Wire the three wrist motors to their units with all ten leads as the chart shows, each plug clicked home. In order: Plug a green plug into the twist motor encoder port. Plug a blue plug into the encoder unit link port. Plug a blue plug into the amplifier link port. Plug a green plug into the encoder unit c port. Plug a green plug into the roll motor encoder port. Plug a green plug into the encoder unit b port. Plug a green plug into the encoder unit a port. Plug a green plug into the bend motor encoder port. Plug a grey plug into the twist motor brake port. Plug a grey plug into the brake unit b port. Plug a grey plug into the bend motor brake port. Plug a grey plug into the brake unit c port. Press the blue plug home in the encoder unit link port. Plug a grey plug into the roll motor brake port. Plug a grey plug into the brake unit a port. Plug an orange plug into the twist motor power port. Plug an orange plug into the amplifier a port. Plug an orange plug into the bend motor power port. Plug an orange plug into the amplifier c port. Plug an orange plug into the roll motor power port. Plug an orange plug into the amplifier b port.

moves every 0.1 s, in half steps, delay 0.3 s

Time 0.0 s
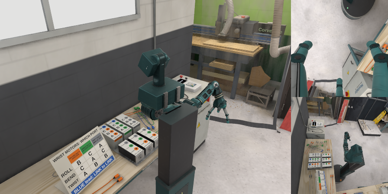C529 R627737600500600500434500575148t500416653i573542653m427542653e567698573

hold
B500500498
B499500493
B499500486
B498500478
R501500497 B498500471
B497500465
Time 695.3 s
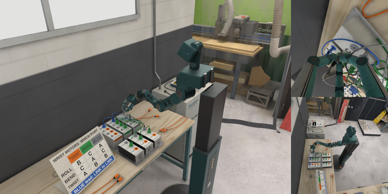C529 R445769679442572462576532443011t500484652i508505650m487508652e527732635

R502512499m504496498
R503512497m504496498
R503510497500498500500
R503508497
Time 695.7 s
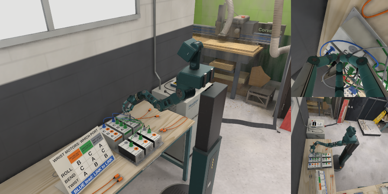C529 R445771679442572462576532443011t500484652i509505650m487508652e527731635

R504508498
R506510498
R506506500
R506504498
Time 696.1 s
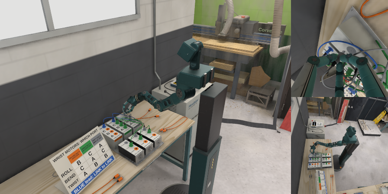C529 R445773679442571461577532444011t500484652i509505650m487508652e527732635

R506502498
R507504497
R507504497
R507504497
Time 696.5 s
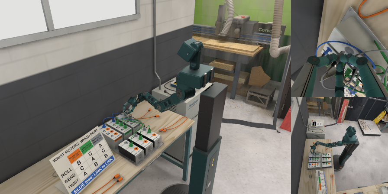C529 R447775678442571461577531444011t500484652i509505650m487508652e528732635

R507504497
R507504495
R505502496
R506502498
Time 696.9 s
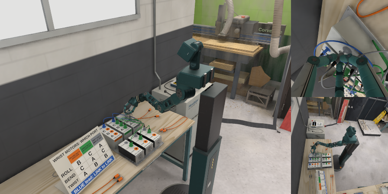C529 R448775678442572461576532444011t500484652i509505650m487508652e529734634

R506504498
hold
Rt500505498i498499499m507496497
Rt500506498i497498498m508495496
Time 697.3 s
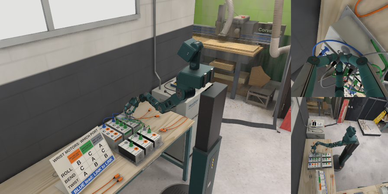C529 R449776677442572461576532444011t500484652i509505650m487508652e530735633

Rt500508497i495497497m510494495
R500500500502502499500t500509496i495497497m511494494
R500500500504504498500t500511495i495497497m513493493
R499500498506504498500
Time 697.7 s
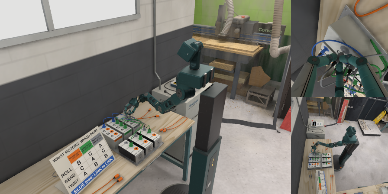C529 R449776677442572461576531444009t500484652i507504649m487507652e530735633

R497498499506504498500
R500500500506502498500
R500500500t500507497i500500501m509495496
hold
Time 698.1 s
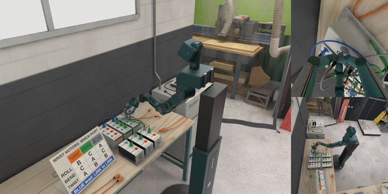C529 R449776677442573465576532443007t500484652i504502647m487507652e531736631

hold
Rt500508497
R502500499501500497500
R502500499504502494500
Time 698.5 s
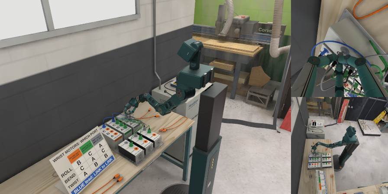C529 R449776677442574466575532443007t500484652i504503648m487507652e531737630

R500500500506502493500
R500498500504500494500t500507497
R499498498503500492500t500506498i501501501m507496497
R499498498503500492500i502501501
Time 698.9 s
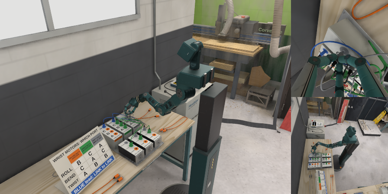C529 R449777677444577468576531443007t500484653i505503649m487507652e530737630

hold
R500500500502500499500
hold
hold
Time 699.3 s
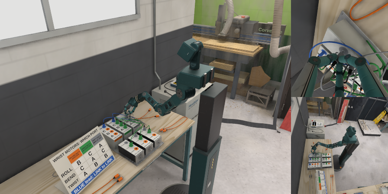C529 R449777677448580470577529444008t500484653i506503649m487508653e529738629

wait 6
R500502500
hold
R500502500
R500502500
hold
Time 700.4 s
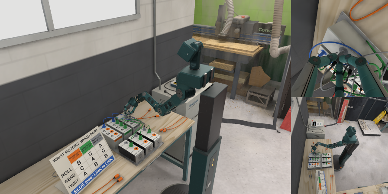C529 R449777677448580470577529444009t500484653i506504649m487508653e529738629

R500502500
R501504502
R502504499
R502504499
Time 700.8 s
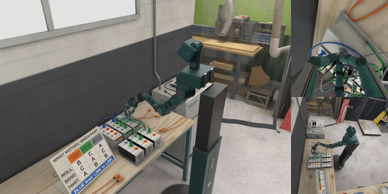C529 R449777677448580470577529444008t500484653i506504649m487507653e529738629

Rt500507497i499499499m508495496
R500504500t500508497i498499499m509495496
Rt500509496i497498498m510494495
R500506500t500510496i496498498m512493494
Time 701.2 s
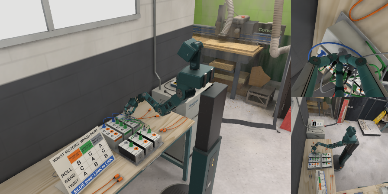C529 R449778677448580470577529444008t500484653i506504649m487507653e530738629

Rt500511495i495497498m513492493
R500500500t500512494i495497497m514492492
Rm515492492
hold
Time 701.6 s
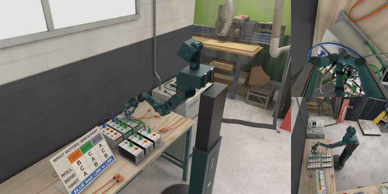C529 R449778677448580470577529444006t500485653i504502648m487507653e530738629

hold
hold
hold
Rt500510496i497498499m512493494
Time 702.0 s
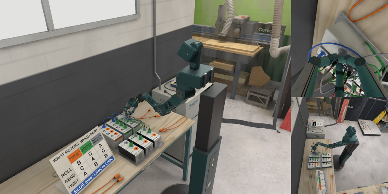C529 R449778677448580470577529444006t500485653i504502648m488507653e530738629

Rt500509496i499499499m511494494
R497502499
hold
R500504500
R500504500t500511495i496498498m513493493
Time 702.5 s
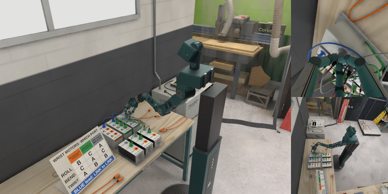C529 R449778677448580470577529444006t500485653i504502648m487507653e530738629

Rt500512494i495497497m514492492
R499506498m515491492
hold
R499508498
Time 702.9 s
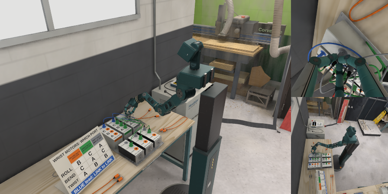C529 R449778677448580470577529444006t500485653i504502648m488507653e529737629

R498508501
R498508501
hold
R499510498
R497510499
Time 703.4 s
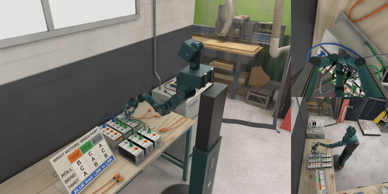C529 R449778677448580470577529444006t500485653i504502648m488507653e529737629

R497510499
hold
hold
R497510499
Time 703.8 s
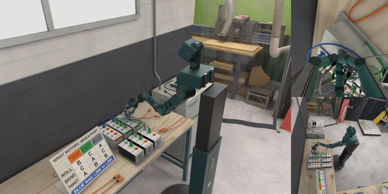C529 R449779677448580470577529444005t500485653i504502648m488507653e529737629

R499512498
hold
R499514498
hold
R499514498
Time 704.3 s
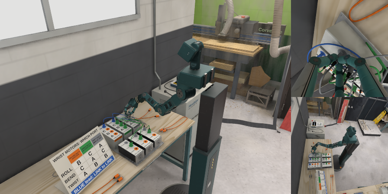C529 R449779677448580470577530444005t500485653i504502648m488507653e529737630

R499516498
hold
hold
hold
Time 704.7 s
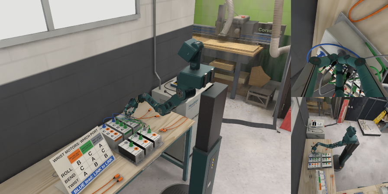C529 R449779677448580471577530444005t500485653i503502648m488507653e529737630

hold
R499516498
R497518499
hold
R497514497
hold
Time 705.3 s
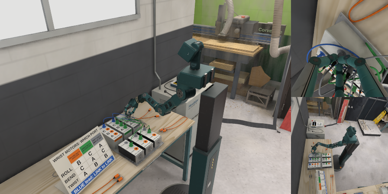C529 R450779677448580471577530444005t500485653i503502648m488507653e529737630

R498514496
R497516499
hold
hold
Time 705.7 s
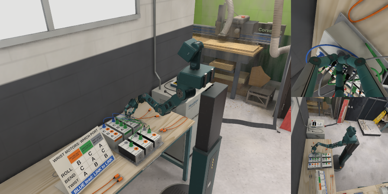C529 R449780677448580470577530444005t500485653i503502648m488507653e529737630

R498514496
R498510496
R498508496
R499506498
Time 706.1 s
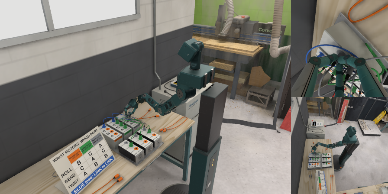C529 R449780677447580470577530444005t500485653i503502647m487507653e529737630

R499504498
R499500498
hold
R499498498
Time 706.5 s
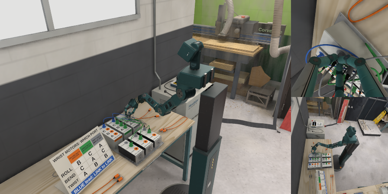C529 R449780677448580471577530444005t500485653i503502648m488507653e530738629

Rt500511495i497498498m514492492
R499496498t500510495i498499499m512493493
R499494498t500509496i499500500m511494494
Ri499499500m512493494
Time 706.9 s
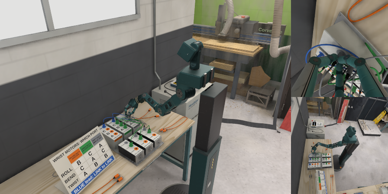C529 R449780677448580470577529444005t500485653i503502648m488507653e530738629

R499494498t500511495i497498499m513493493
Ri496498498m514492492
Rt500512494i495497497m515491491
hold
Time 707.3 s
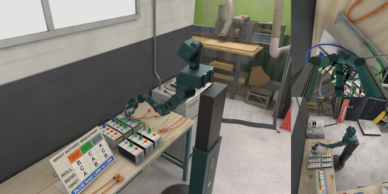C529 R449780677449580470577529444006t500485653i503502648m487507653e530738629

hold
R500494500
hold
R502492499
R503492501
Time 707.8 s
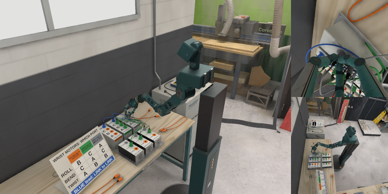C529 R449780677449581470577529444005t500485653i503502648m488507653e530738629

hold
hold
hold
hold
hold
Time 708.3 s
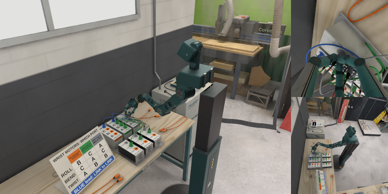C529 R449779677449581470578529444005t500485653i503502648m488507653e530738629

R502496499
R501500497
R501502497
R501506497
R501508497
R502510499
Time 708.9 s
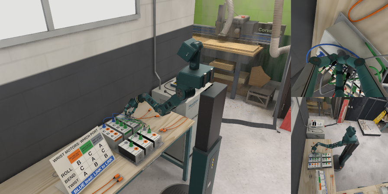C529 R449779677448580471577529444005t500485653i503502648m488507653e530738629

R500506500t500508496i501500500m511494494
R498502501t500501498i508505503m502499497
Rt500496499i513508505m497502499
Rt500496500i513507505m496502500
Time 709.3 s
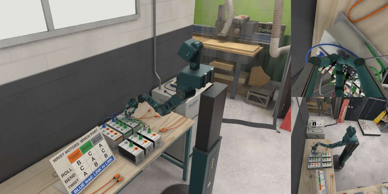C529 R450780677448580471577530444004t500485653i502501647m488507653e530738629

Rt500496500m496502500
Rt500498500
R500494500t500500501
R501490502t500501500
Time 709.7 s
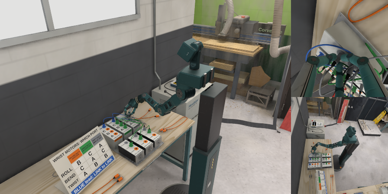C529 R449780678448580470577529444017t500482652i513507652m485509652e529737629

R501488502
R503488501
R503488501
R503486503
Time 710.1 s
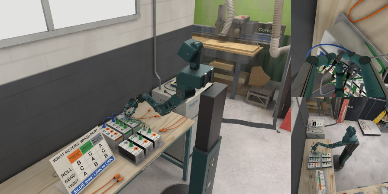C529 R449779678448580470577529444022t500481653i516509653m483510652e529737630

R504478505
R508470508m499500501
R509468507m500500501
R509466507m501500500
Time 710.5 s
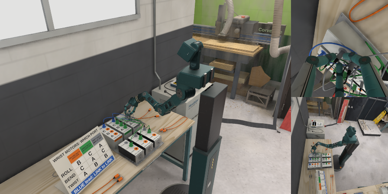C529 R450776678448580470577529444021t500481652i516509653m483510652e530737630

R509466507
R508464508
R508464508
R508464510
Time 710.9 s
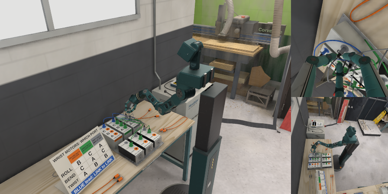C529 R451770680448580471577529444022t500481652i516509653m483510653e530736631

R508466510
R508466508
R508466508
R508468508
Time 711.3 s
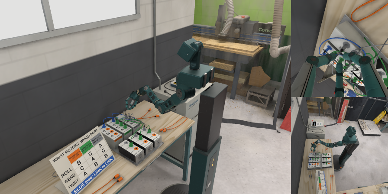C529 R453762681448580471577529444021t500481652i516509653m483510652e530735633

R506478504
hold
hold
hold
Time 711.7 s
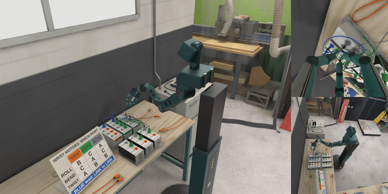C529 R455755683448580471577529444021t500481652i516509653m483510652e530733635

B504500500
B515500500
B526500500
B528500499
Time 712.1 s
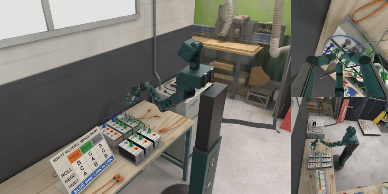C529 R455754683448580470577529444021t500481652i516509653m483510652e530733636

B518500499
hold
hold
hold
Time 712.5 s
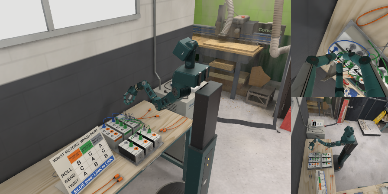C529 R447755690448580470577529444021t500481652i516509653m483510652e523733641

hold
hold
hold
hold
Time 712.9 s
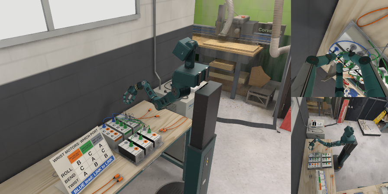C529 R449753689448580471577530444021t500481652i516509653m483510652e522733642

hold
hold
hold
R485502489506494493500t500496500i504502500m497502500
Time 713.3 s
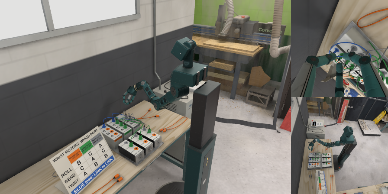C529 R447755690448580470577529444021t500481652i516509653m483510652e522733642

R468502476511490485500t500493500i506503500m495503500
R461500469514488481500
R465498467515488483500
R466498466515486483500
